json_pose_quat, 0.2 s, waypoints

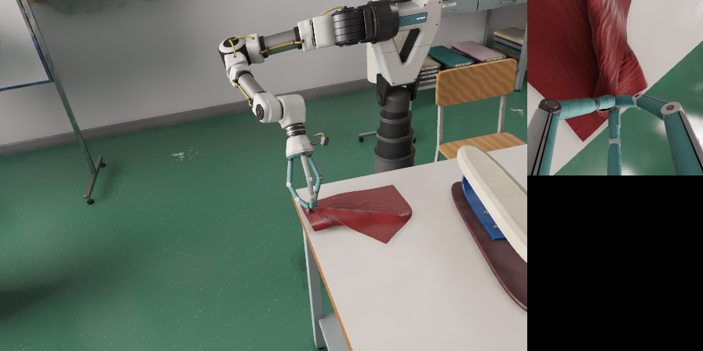R 466 -462 36, 60 2 -80, 43 -85 30, 0, tips 0 -5 199, 2 2 200, -10 5 199. Base. Camera 1451 -665 787, -84 7 -53, 16 98 -13
{"arm": {"position": [0.466, -0.462, 0.036], "rotation": [0.079, 0.912, 0.261, 0.306], "gripper": 0.000, "thumb": [0.000, -0.005, 0.199], "index": [0.002, 0.002, 0.200], "middle": [-0.010, 0.005, 0.199]}, "base": [0.000, 0.000, 0.000]}

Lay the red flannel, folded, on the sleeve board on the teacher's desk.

{"arm": {"position": [0.457, -0.463, 0.030], "rotation": [0.082, 0.905, 0.258, 0.329], "gripper": 0.021, "thumb": [0.000, 0.012, 0.192], "index": [-0.022, -0.013, 0.188], "middle": [0.012, -0.007, 0.190]}}
